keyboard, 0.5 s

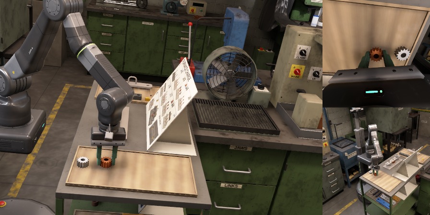R -97 707 1079, 0 100 0, -98 0 -20, 38. Base. Camera 737, 5 41 91, 99 -13 0

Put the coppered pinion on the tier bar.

> a3 r47 w26 e1 x8
